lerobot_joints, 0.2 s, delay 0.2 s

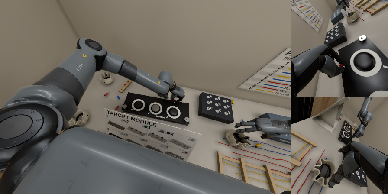R joints 45 103 -91 85 -24 64 53, 391 -469 133, 0 0 -100, 8 100 0, 96, tips 17 -13 122, 29 102 125, 6 107 125, -13 40 67. L joints 79 37 -103 99 67 -22 17, 511 -77 76, 0 0 -100, -28 96 0, 0, tips 17 -35 123, 24 -57 125, 6 -45 64, -14 -43 56. Torso joints 721. Base. Head 17 57. Camera 117 20 662, 52 16 -84, 29 -96 0
{"right_j1.pos": 45.3, "right_j2.pos": 102.9, "right_j3.pos": -90.9, "right_j4.pos": 84.7, "right_j5.pos": -24.4, "right_j6.pos": 64.0, "right_j7.pos": 52.9, "right_grip.pos": 100, "right_thumb_x.pos": 16.7, "right_thumb_y.pos": -12.9, "right_thumb_z.pos": 121.8, "right_index_x.pos": 28.6, "right_index_y.pos": 101.8, "right_index_z.pos": 124.9, "right_middle_x.pos": 5.6, "right_middle_y.pos": 106.9, "right_middle_z.pos": 124.6, "right_ring_x.pos": -13.1, "right_ring_y.pos": 40.2, "right_ring_z.pos": 66.6, "left_j1.pos": 78.8, "left_j2.pos": 37.3, "left_j3.pos": -102.9, "left_j4.pos": 99.5, "left_j5.pos": 67.3, "left_j6.pos": -22.2, "left_j7.pos": 17.4, "left_grip.pos": 0, "left_thumb_x.pos": 16.7, "left_thumb_y.pos": -34.7, "left_thumb_z.pos": 123.2, "left_index_x.pos": 24.4, "left_index_y.pos": -56.7, "left_index_z.pos": 124.8, "left_middle_x.pos": 5.6, "left_middle_y.pos": -44.6, "left_middle_z.pos": 63.9, "left_ring_x.pos": -13.6, "left_ring_y.pos": -43.2, "left_ring_z.pos": 55.9, "t1.pos": 720.6, "forward.pos": 0.0, "left.pos": 0.0, "turn_left.pos": 0.0, "pan.pos": 17.2, "tilt.pos": 57.3}

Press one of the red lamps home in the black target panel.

{"right_j1.pos": 45.3, "right_j2.pos": 102.9, "right_j3.pos": -90.9, "right_j4.pos": 84.8, "right_j5.pos": -24.4, "right_j6.pos": 64.0, "right_j7.pos": 52.9, "right_grip.pos": 100, "right_thumb_x.pos": 16.6, "right_thumb_y.pos": -12.7, "right_thumb_z.pos": 122.0, "right_index_x.pos": 29.5, "right_index_y.pos": 105.8, "right_index_z.pos": 123.0, "right_middle_x.pos": 5.6, "right_middle_y.pos": 107.0, "right_middle_z.pos": 124.6, "right_ring_x.pos": -13.2, "right_ring_y.pos": 40.2, "right_ring_z.pos": 66.2, "left_j1.pos": 78.4, "left_j2.pos": 37.1, "left_j3.pos": -103.0, "left_j4.pos": 99.1, "left_j5.pos": 66.8, "left_j6.pos": -22.1, "left_j7.pos": 17.5, "left_grip.pos": 0, "left_thumb_x.pos": 22.0, "left_thumb_y.pos": -52.1, "left_thumb_z.pos": 116.9, "left_index_x.pos": 23.4, "left_index_y.pos": -39.4, "left_index_z.pos": 117.2, "left_middle_x.pos": 5.6, "left_middle_y.pos": -44.6, "left_middle_z.pos": 63.9, "left_ring_x.pos": -13.4, "left_ring_y.pos": -42.7, "left_ring_z.pos": 56.3, "t1.pos": 720.6, "forward.pos": 0.0, "left.pos": 0.0, "turn_left.pos": 0.0, "pan.pos": 17.1, "tilt.pos": 57.3}
